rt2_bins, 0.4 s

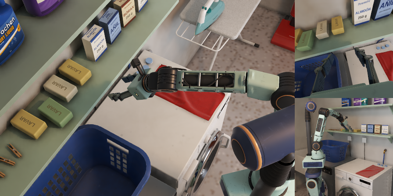R 424 479 1357, 53 52 -67, 70 -71 0, 78. Camera -382 515 2478, 55 -9 -83, -23 -97 -4

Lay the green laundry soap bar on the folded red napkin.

0 101 190 141 129 128 128 111
